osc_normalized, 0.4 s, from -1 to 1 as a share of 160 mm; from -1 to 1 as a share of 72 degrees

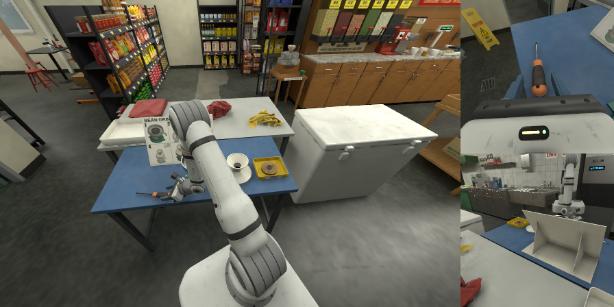R 560 185 845, 51 70 -50, 81 -59 -1, 57. Camera -4 110 1558, 64 -35 -68, -48 -88 0

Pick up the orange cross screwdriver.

[-0.007, -0.009, -0.127, 0.000, 0.000, 0.000, -0.04]
